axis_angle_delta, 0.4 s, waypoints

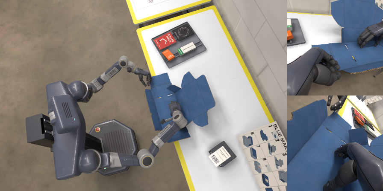R 613 9 816, 1 1 -100, 5 100 1, 89, tips 14 -6 125, 21 98 125, 4 98 124, -13 99 122, -28 99 105. L 492 254 843, 1 -71 -71, -100 0 -1, 5, tips 15 -37 124, 21 -57 126, 4 -57 125, -12 -57 122, -37 -58 109. Base. Camera 468 -375 2353, -1 34 -94, 96 -25 -10

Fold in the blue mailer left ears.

right position: -0.1 -0.2 -0.9; rotation: -0.93 0.36 0.00 1.9; gripper: 9.0; thumb: 0.0 0.1 0.0; middle: 0.0 0.3 0.2; ring: 0.0 0.0 0.0; little: 0.0 0.0 0.0
left position: -2.6 -4.2 -0.2; rotation: 0.07 0.58 -0.81 0.8; gripper: 0.6; thumb: 0.0 0.0 0.0; index: 0.0 0.0 0.0; middle: 0.0 0.0 0.0; ring: 0.0 0.0 0.0; little: -0.2 0.2 0.0
base: 0.0 0.0 0.0
